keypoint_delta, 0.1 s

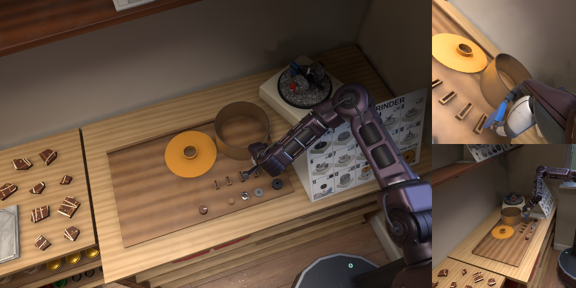R 57 1045 488, 0 100 0, -30 0 96, 20, tips 13 16 105, 12 61 105, 6 36 55, -8 33 49, -18 34 44. Base. Camera 1156, -6 88 47, 100 7 0

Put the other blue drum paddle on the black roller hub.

R500499500495500514504501486t501520495i503482495m500501498r500501499l500500499 B500500500
